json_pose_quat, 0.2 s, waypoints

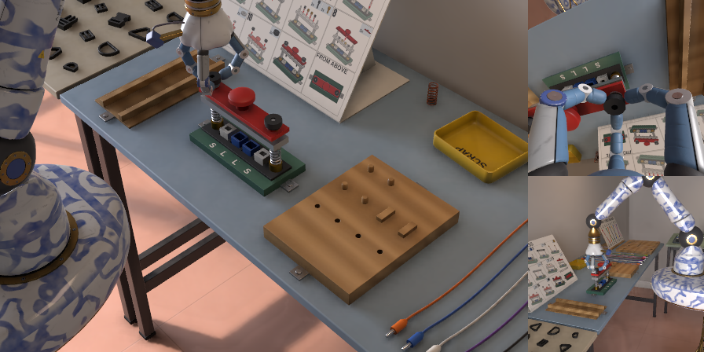R 502 113 118, 1 -1 -100, 76 65 0, 29, tips 0 -23 131, 20 10 131, -18 11 131. Base. Camera -204 -871 988, 47 57 -67, 74 -67 -5
{"arm": {"position": [0.502, 0.113, 0.118], "rotation": [0.005, 0.418, 0.909, -0.005], "gripper": 0.029, "thumb": [0.000, -0.023, 0.131], "index": [0.020, 0.010, 0.131], "middle": [-0.018, 0.011, 0.131]}, "base": [0.000, 0.000, 0.000]}

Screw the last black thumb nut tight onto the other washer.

{"arm": {"rotation": [0.006, 0.198, 0.980, -0.004], "gripper": 0.027, "thumb": [0.000, -0.024, 0.131], "index": [0.020, 0.010, 0.132], "middle": [-0.016, 0.010, 0.131]}}
